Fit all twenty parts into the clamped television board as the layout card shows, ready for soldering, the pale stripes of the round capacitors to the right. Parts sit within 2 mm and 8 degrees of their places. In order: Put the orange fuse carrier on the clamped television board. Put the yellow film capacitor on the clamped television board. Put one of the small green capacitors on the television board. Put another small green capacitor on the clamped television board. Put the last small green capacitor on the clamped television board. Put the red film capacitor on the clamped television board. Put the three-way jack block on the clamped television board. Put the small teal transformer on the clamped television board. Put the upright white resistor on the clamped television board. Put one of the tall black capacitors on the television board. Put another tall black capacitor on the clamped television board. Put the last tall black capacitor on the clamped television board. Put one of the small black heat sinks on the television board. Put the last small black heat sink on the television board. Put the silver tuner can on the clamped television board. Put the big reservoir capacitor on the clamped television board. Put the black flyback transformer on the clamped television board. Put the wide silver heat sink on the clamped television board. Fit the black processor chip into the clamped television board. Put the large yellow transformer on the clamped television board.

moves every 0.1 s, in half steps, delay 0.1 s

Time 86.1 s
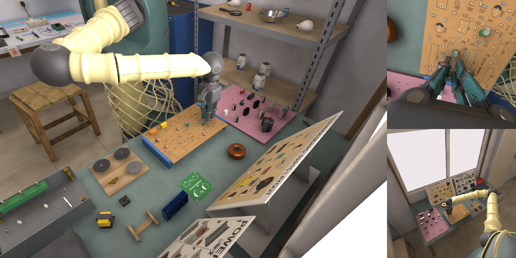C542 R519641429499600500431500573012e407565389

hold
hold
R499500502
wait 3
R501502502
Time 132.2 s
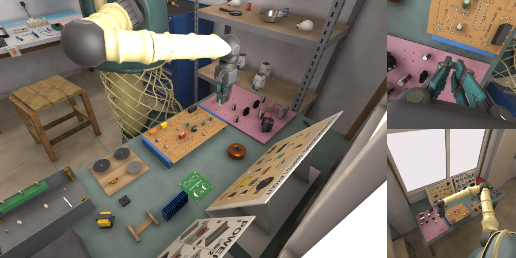C542 R534632447500600500431500573011e431551389

R401502468
R398502465
R398500463
R400498466
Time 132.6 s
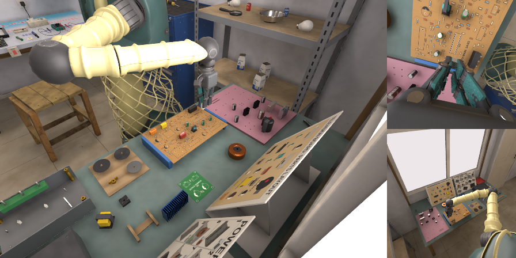C542 R513632440501600500431500573011e404565389

R403498469e383576534
R412502473
R423504477
R441506481
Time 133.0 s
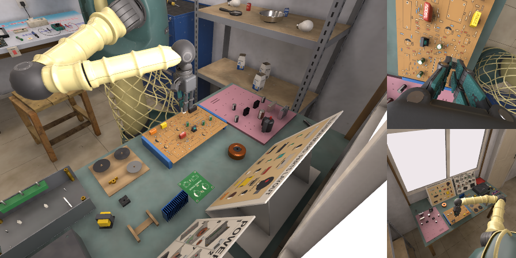C542 R493632433501600500431500573011e378582396

R459510484
R475522491
R485530496
R492528498
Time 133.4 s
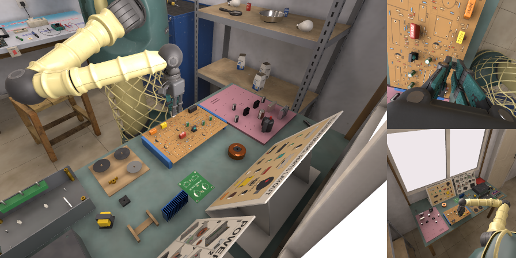C542 R483635430500600500431500573011e366590402

R498520499
R499510502
hold
hold
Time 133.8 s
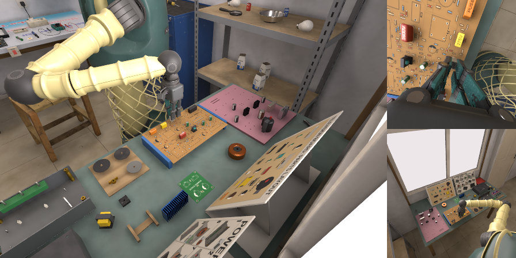C542 R482640429500600500431500573011e365591403

hold
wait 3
R500502500
R502504501
R502506501
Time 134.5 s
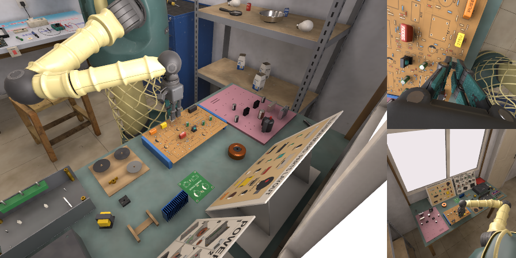C542 R482640429500600500431500573011e365591403

R501508502
R499508502
R499508502
R499510502
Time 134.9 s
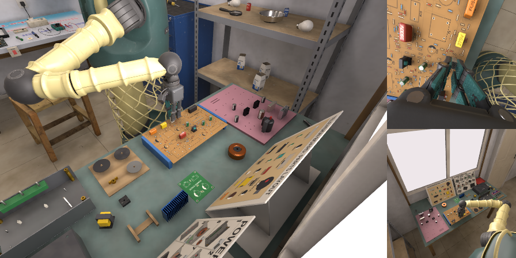C542 R482641429500600499431500573011e365590402

R499510502
hold
hold
R499504502500500500514
R499504502502500501509
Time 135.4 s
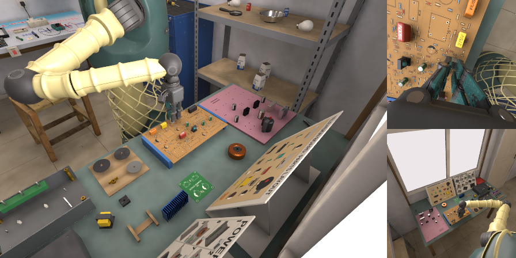C542 R482642429500600499431500573011e365590402

hold
R500500500500500500500
hold
hold
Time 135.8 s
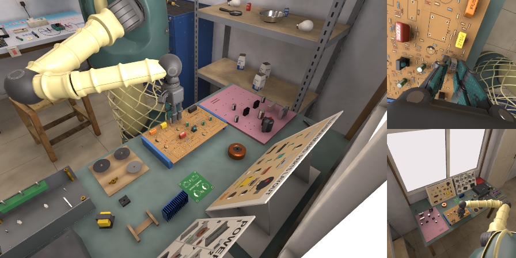C542 R482643429500600500431500573020e365590402

R500490500e502512501
R500482500
R501476502
R503470503
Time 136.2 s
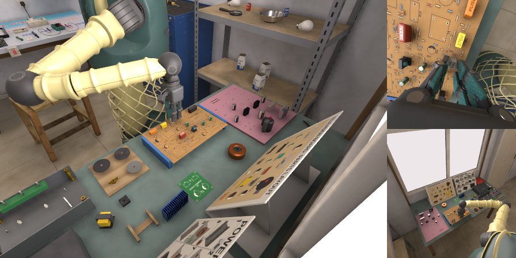C542 R482641429500600500431500573020e365592403

R503470503
R505470504500500500504
R517478507
R532486513
